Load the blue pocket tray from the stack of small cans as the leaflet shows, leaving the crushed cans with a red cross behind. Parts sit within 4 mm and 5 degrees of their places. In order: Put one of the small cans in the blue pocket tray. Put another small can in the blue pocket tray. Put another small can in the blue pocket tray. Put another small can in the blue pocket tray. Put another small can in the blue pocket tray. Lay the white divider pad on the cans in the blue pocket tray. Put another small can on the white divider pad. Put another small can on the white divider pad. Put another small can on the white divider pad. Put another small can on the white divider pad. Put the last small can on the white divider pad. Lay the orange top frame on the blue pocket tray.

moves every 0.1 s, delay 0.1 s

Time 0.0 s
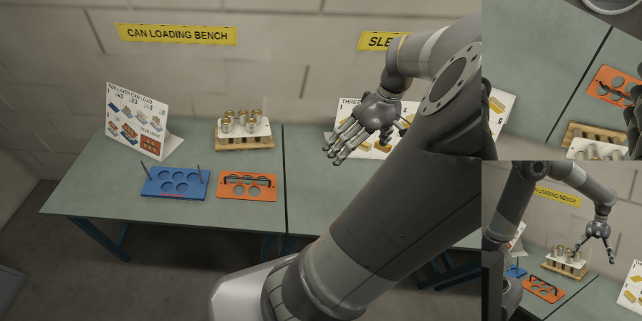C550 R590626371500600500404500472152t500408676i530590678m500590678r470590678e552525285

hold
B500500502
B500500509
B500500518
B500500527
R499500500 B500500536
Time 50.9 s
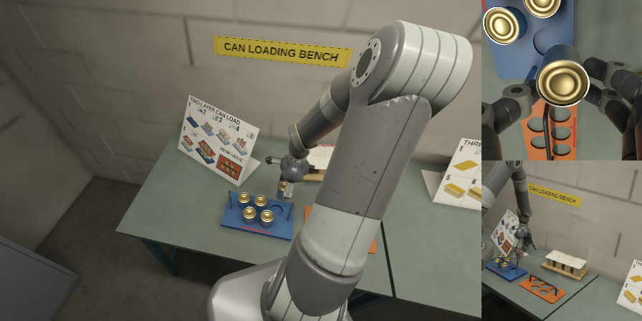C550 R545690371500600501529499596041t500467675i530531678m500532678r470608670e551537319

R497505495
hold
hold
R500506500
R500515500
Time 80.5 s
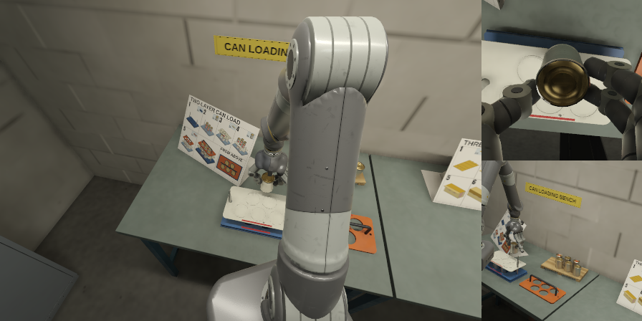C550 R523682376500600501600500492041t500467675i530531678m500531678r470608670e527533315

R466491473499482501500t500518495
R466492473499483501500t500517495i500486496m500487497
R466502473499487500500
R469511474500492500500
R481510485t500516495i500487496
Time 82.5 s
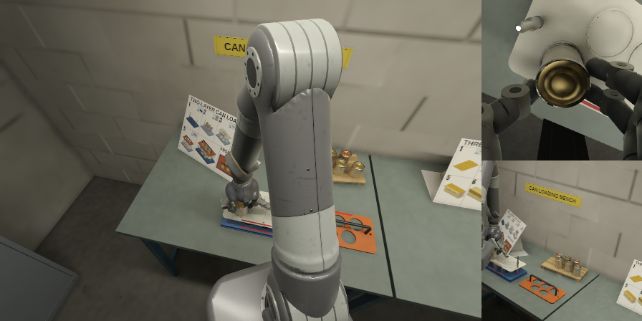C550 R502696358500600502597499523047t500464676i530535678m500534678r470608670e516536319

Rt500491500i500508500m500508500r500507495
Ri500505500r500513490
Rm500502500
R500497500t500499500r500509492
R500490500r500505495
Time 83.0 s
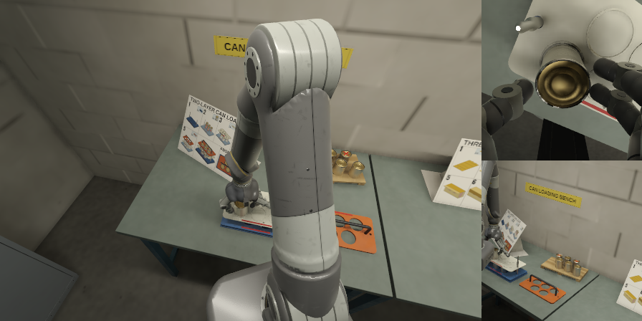C550 R502695358500600502597499523064t500456676i530542678m500542678r470620661e516536319

R501481501r500504496
R504470503r500503497
R512465507500501500500r500503497
R526469515500505500500
R537479521499509500500r500506494e520495492
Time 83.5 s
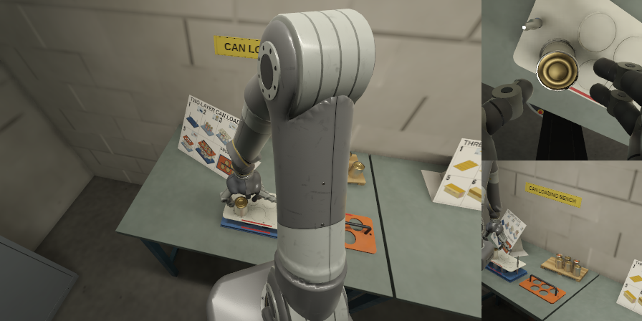C550 R505682360500600503598499522064t500455676i530542678m500542678r470618663e522529307

R540490522499514500500
R537498521500517500500
R532503518500518500500
R531504517500518500500
R531504518500518499500
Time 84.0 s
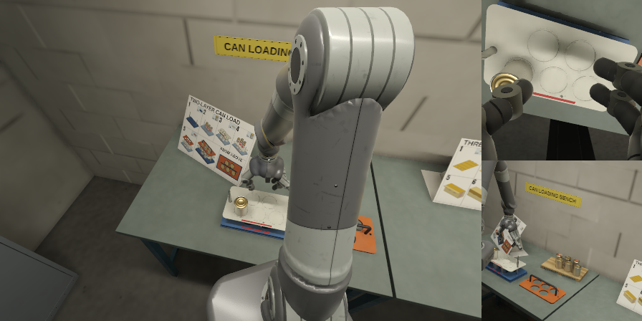C550 R525678371500600502600500493064t500455676i530542678m500542678r470619662e529530311

R531504517500519499500
R529504517500519500500
R530504517500518500500
R531504517500518500500
R530504517500518500500
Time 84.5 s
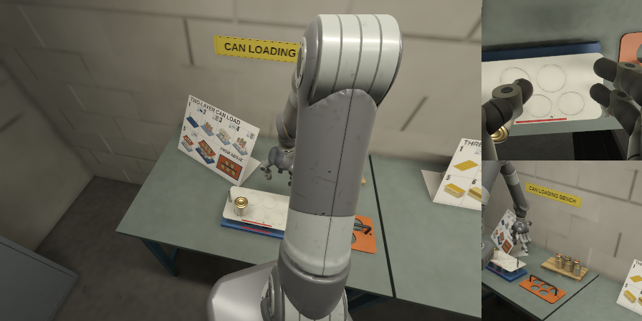C550 R542681381501600501591500458064t500455676i530542678m500542678r470619662e533535319

R530505517500518499500
R531504517501518499500r500503497
R530504518501518500500e511510514
R530504517500518500500r500506495e512511515
R530504517500519500500
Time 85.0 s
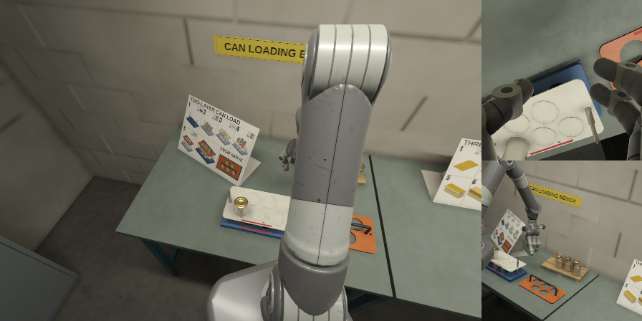C550 R559683390501600500571500429064t500455676i530542678m500542678r470617663e538541328

R530504517501519500500
R530504517501518500500
R530504517500518500500
R530504517500518500500
R531504517501518499500
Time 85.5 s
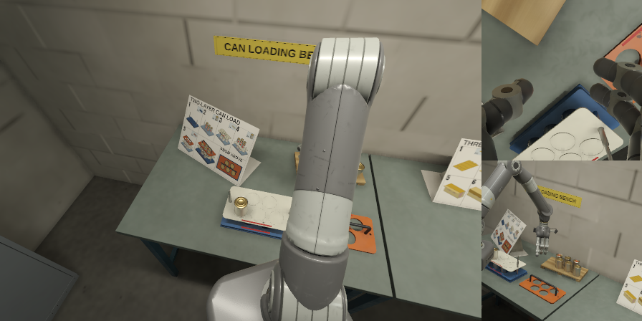C550 R575685400501600500542499409064t500455676i530542678m500542678r470624657e542549337

R530504517501518499500
R530504517500518500500
R530505517500518500500
R531505517501518500500
R531504517501518500500e515520511
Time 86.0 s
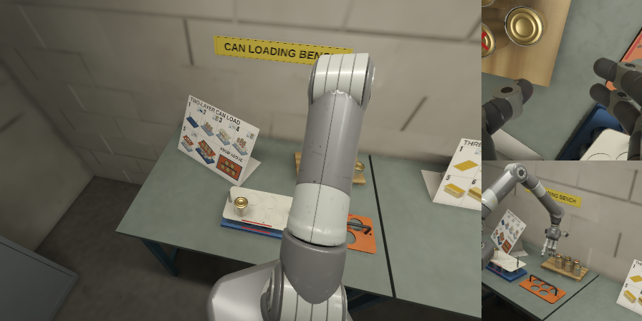C550 R592688409501600499508499400064t500455676i530542678m500542678r470624657e547560345

R531504518501518500500
R535505519501518499500
R536507520501516499500
R534512519501511500500
R528516515501507500500
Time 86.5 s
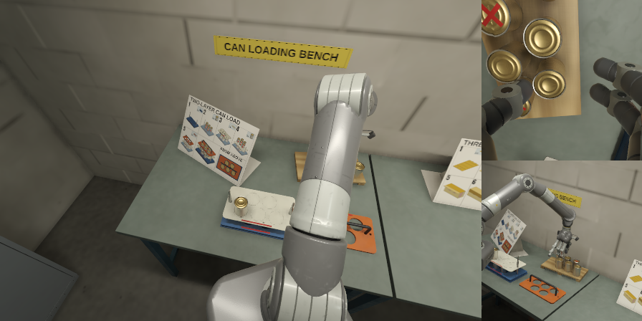C550 R611691419501600499475500403064t500455676i530542678m500542678r470625657e557576353

R516517509
R505513504
R500506501
hold
hold
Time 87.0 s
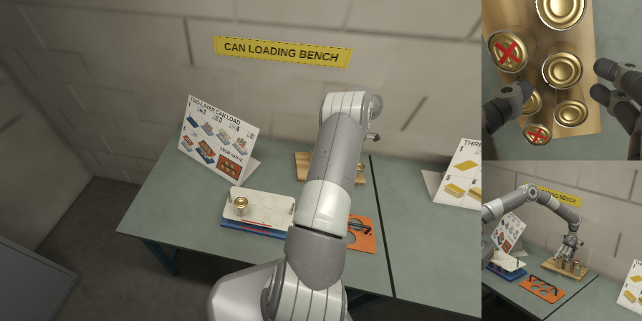C550 R617697423500600500471500404064t500455676i530542678m500542678r470625657e560583355

R499504500500503500500t500505500i500495500m500495500
R497509500500507500500
R498512500
R500512500t500506499i500496499m500496499r500499501
R500512500t500502500i500499500m500499500r500500499
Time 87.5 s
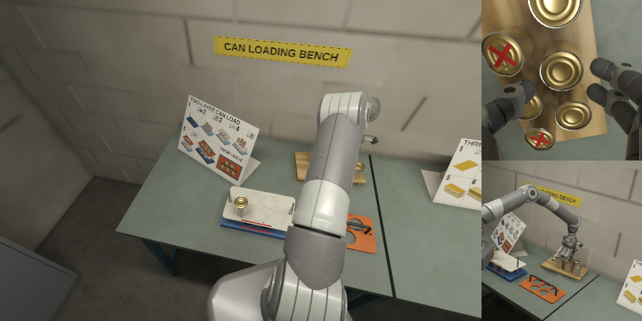C550 R616701423501600500466500406055t500460676i530538678m500538678r470624657e560586356

R500512499t500506499i500495499m500495499r500499501
R500511499t500499501i500500501m500500501r500501499
R500509500t500503501i500497501m500497501
R500505500t500499501i500496501m500496501
R500502500t500499500i500495500m500495500
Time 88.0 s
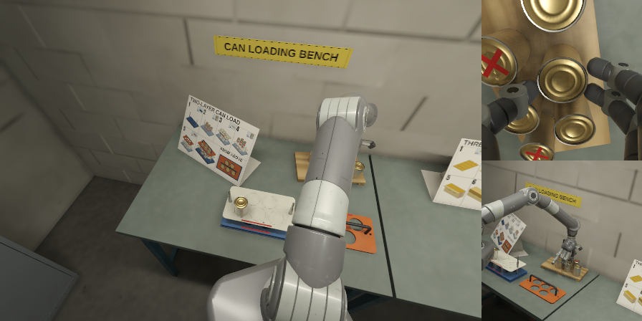C550 R616707423500600500466500406049t500463676i530535678m500535678r470623659e561589357

Rt500501500i500499500m500499500
Rt500511497i500494498m500494498r500500499
Rt500521494i500487496m500487496r500497503
Rt500527491i500481494m500481494r500493506
R500499500t500525492r500492506
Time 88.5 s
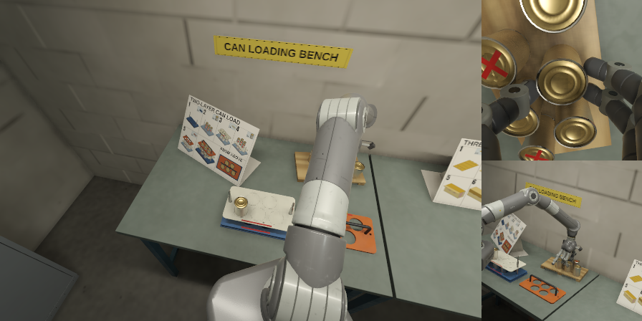C550 R616707423500600500466500406044t500465675i530531678m500532678r470619662e561589357

R500492500t500525492i500481494m500480494r500492506
R500483500r500493505
R500471500r500493505
R499461499e498477492
R496453498
